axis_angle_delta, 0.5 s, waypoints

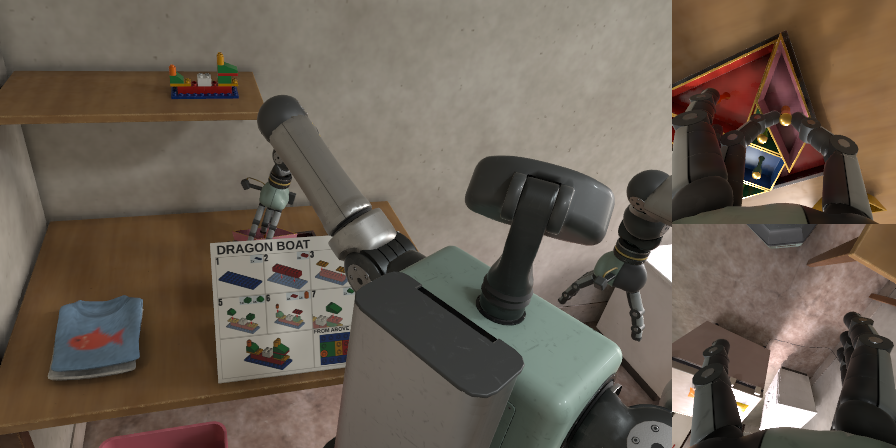R 485 -26 216, 0 0 -100, 0 100 0, 126, tips 0 -75 145, 23 74 147, 0 74 147, -23 74 147. L 202 778 88, -18 14 -97, 74 67 -4, 10, tips 0 17 144, 23 -78 145, 0 -11 146, -23 -83 143. Base. Camera -514 -231 929, 59 60 -55, 75 -66 8

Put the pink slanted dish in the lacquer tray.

right position: 0.0 0.0 0.0; index: 0.0 0.0 0.0; middle: 0.0 0.0 0.0; ring: 0.0 0.0 0.0
left position: 0.0 0.0 -2.2; rotation: 0.85 -0.48 -0.21 0.1; gripper: 0.0; thumb: 0.0 -1.0 -0.4; index: 0.0 0.0 0.0; middle: 0.0 1.5 -0.6; ring: 0.0 0.0 0.0
base: 0.0 0.0 0.0
